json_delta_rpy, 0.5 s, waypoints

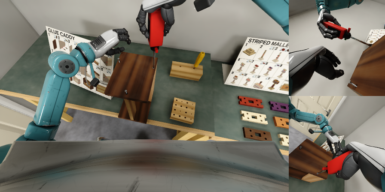R 432 -28 1230, 1 2 -100, 43 90 2, 32, tips -9 24 120, 18 65 124, 6 75 126. L 492 77 1145, 63 -42 -65, -32 62 -72, 21, tips 15 -29 124, 21 -64 126, 4 -65 125. Base. Head 0 62. Camera 93 1 1479, 47 0 -88, 0 -100 0

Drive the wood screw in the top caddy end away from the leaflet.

{"right": {"position": {"x": -0.4, "y": -3.9, "z": -14.0}, "rotation": {"roll": -1.3, "pitch": 0.9, "yaw": -1.3}, "grip": 0.18, "thumb": {"thumb_x": 26.0, "thumb_y": 45.1, "thumb_z": -16.7}, "index": {"index_x": 1.8, "index_y": -24.7, "index_z": -10.1}, "middle": {"middle_x": -1.1, "middle_y": -20.7, "middle_z": -7.3}}, "left": {"position": {"x": 1.3, "y": -0.5, "z": -0.6}, "rotation": {"roll": -0.4, "pitch": -0.2, "yaw": 0.2}, "thumb": {"thumb_x": -0.5, "thumb_y": 0.7, "thumb_z": 0.4}, "index": {"index_x": 0.0, "index_y": 0.1, "index_z": 0.0}, "middle": {"middle_x": 0.0, "middle_y": 0.2, "middle_z": -0.1}}, "base": {"forward": 0.0, "left": 0.1, "turn_left": 0.0}}
